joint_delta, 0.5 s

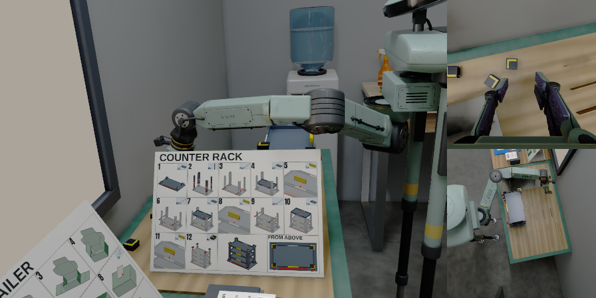R joints -61 116 103 77 56 63 3, 859 179 118, 34 -17 -93, -25 -96 8, 51. Torso joints 615. Base. Camera 458 1263 627, 20 -92 -33, -98 -19 -7

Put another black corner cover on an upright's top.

R545511600475481402544500 B500500500
